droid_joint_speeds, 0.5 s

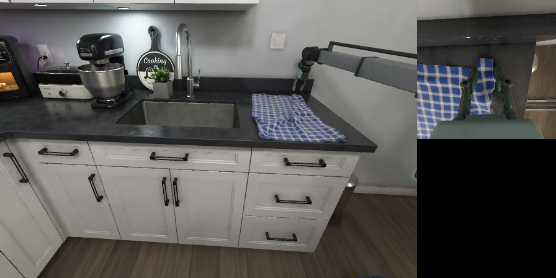R joints -18 93 228 228 -4 -78 18, 980 285 971, 26 2 -97, 0 -100 -2, 36. Torso joints 656. Base. Camera -341 804 1314, 87 5 -50, 6 -100 1

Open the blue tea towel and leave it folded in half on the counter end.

[0.01, -0.07, 0.006, 0.006, 0.00, 0.08, -0.01, 0.63, 0.000, 0.000, 0.000, 0.000]
